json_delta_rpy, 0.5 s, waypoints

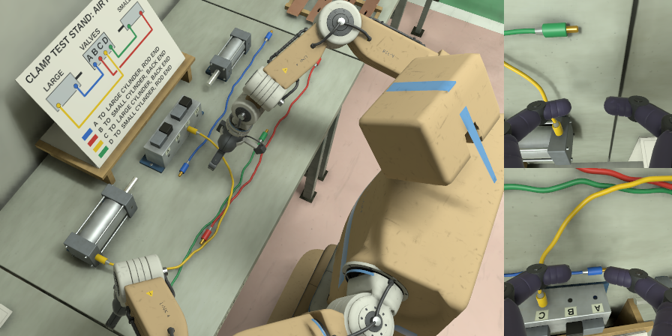R 489 -34 82, 30 17 -94, -3 99 17, 30, tips 0 -24 130, 0 23 130. L 487 386 82, 31 -1 -95, 1 100 -1, 30, tips 0 23 130, 0 -24 130. Base. Camera 89 576 1254, 23 -46 -86, -89 -46 1

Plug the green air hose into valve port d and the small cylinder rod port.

{"right": {"position": {"x": -2.4, "y": -6.5, "z": 0.0}, "rotation": {"roll": -0.1, "pitch": 0.1, "yaw": -3.5}, "thumb": {"thumb_x": 0.0, "thumb_y": -0.2, "thumb_z": -0.4}, "index": {"index_x": 0.0, "index_y": -0.1, "index_z": 0.1}}, "left": {"position": {"x": -7.0, "y": -4.2, "z": -5.8}, "rotation": {"roll": 0.1, "pitch": -0.4, "yaw": 11.8}, "thumb": {"thumb_x": 0.0, "thumb_y": -0.1, "thumb_z": 0.0}, "index": {"index_x": 0.0, "index_y": -0.1, "index_z": -0.1}}, "base": {"forward": 0.1, "left": -0.1, "turn_left": 0.0}}
